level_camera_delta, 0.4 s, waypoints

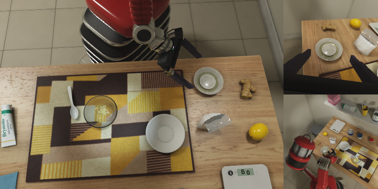R 206 788 378, 72 65 -24, -30 -1 -95, 128. Camera 873, 0 94 33, 100 0 0

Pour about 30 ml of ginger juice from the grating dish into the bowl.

R515521505502493495500
